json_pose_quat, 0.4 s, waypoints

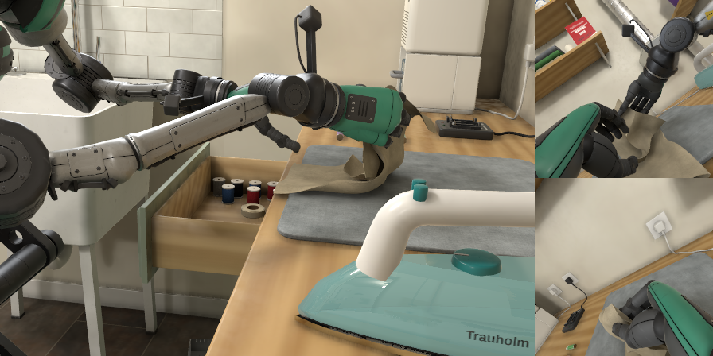R 657 166 304, 18 94 -28, 98 -20 -2, 0, tips 18 38 125, 22 53 126, 3 52 125, -12 47 122, -27 49 109. L 537 183 256, 76 -17 -63, -62 14 -78, 35, tips 15 -22 124, 21 -72 125, 4 -72 126, -12 -72 121, -27 -75 109. Camera 607 -720 471, -13 94 -31, 99 15 3
{"right": {"position": [0.657, 0.166, 0.304], "rotation": [0.385, -0.624, -0.503, -0.458], "gripper": 0.000, "thumb": [0.018, 0.038, 0.125], "index": [0.022, 0.053, 0.126], "middle": [0.003, 0.052, 0.125], "ring": [-0.012, 0.047, 0.122], "little": [-0.027, 0.049, 0.109]}, "left": {"position": [0.537, 0.183, 0.256], "rotation": [0.269, -0.564, 0.706, -0.334], "gripper": 0.035, "thumb": [0.015, -0.022, 0.124], "index": [0.021, -0.072, 0.125], "middle": [0.004, -0.072, 0.126], "ring": [-0.012, -0.072, 0.121], "little": [-0.027, -0.075, 0.109]}}

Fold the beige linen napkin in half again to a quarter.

{"right": {"position": [0.662, 0.179, 0.281], "rotation": [0.400, -0.609, -0.501, -0.467], "thumb": [0.017, 0.060, 0.116], "index": [0.019, 0.037, 0.121], "middle": [0.004, 0.046, 0.122], "ring": [-0.012, 0.047, 0.121]}, "left": {"gripper": 0.036, "ring": [-0.012, -0.073, 0.122]}}
